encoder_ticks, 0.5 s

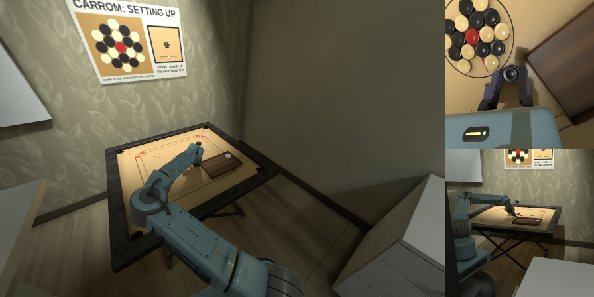R joints -46 75 -82 91 -68 -60 -22, 734 41 547, 58 -14 -80, -24 -97 0, 30. Torso joints 121. Base. Camera 22 152 1127, 77 -30 -56, -36 -93 0
1520,2901,1111,3080,1280,1368,1803,30,121,0,0,2048

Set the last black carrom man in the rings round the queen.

1475,2944,1098,2984,1188,1391,2010,24,121,0,0,2048
